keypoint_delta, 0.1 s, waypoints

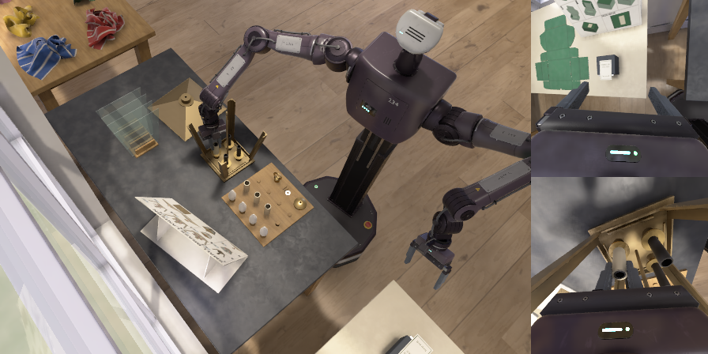R -111 1632 1031, 11 97 -23, 91 0 42, 24. L 588 1327 391, -10 88 -46, -52 35 78, 110. Base. Camera 1725, 6 88 48, 100 -7 0

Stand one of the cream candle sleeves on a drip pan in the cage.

R501500500486500494510501505 L500500499501500501502501502 B500501500
